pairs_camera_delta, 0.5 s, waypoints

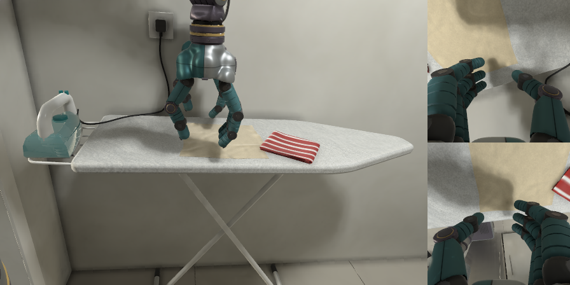R -26 -31 763, -4 89 44, 100 4 1, 79, tips 0 -56 232, 37 52 235, 0 52 235, -37 52 235. L -41 -131 976, -5 90 43, -96 -16 22, 72, tips 0 51 232, 37 -49 235, 0 -49 235, -37 -49 235. Camera 1262, 7 -90 -43

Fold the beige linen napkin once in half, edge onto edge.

R: position x=+59 y=-11 z=-29 rotation rx=-0.4 ry=-0.2 rz=+0.5 grip=+6 thumb thumb_x=+0 thumb_y=-2 thumb_z=-1 index index_x=+0 index_y=+3 index_z=+0 middle middle_x=+0 middle_y=+3 middle_z=+0 ring ring_x=+0 ring_y=+3 ring_z=+0 | L: position x=+55 y=-33 z=+21 rotation rx=-0.3 ry=-0.3 rz=+0.4 grip=+13 thumb thumb_x=+0 thumb_y=+7 thumb_z=+0 index index_x=+0 index_y=-6 index_z=+0 middle middle_x=+0 middle_y=-6 middle_z=+0 ring ring_x=+0 ring_y=-5 ring_z=+0
